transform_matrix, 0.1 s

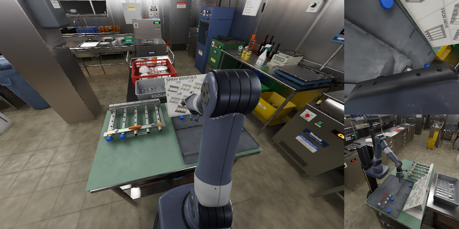R 522 -154 104, 31 -38 -87, 76 -46 46, 42. Base. Camera 21 135 656, 70 -16 -69, -22 -98 0
matrix: 0.579 0.755 0.308 0.522 0.803 -0.463 -0.376 -0.154 -0.141 0.465 -0.874 0.104; gripper: 0.042
base: 0.000 0.000 0.000

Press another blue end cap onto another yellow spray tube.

matrix: 0.481 0.846 0.230 0.528 0.831 -0.356 -0.428 -0.219 -0.280 0.397 -0.874 0.103
